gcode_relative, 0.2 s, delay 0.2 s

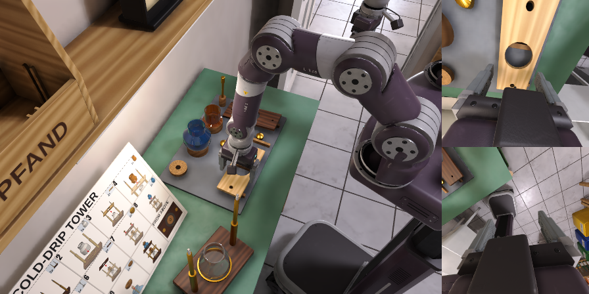R 336 -241 277, 0 0 -100, 0 -100 0, 94. L 396 263 59, 0 -1 -100, -96 -27 0, 90. Base. Camera 35 754 959, 41 -46 -79, -74 -67 1

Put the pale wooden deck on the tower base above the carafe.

T2 G91 G1 X-0.8 Y0.0 Z-10.9
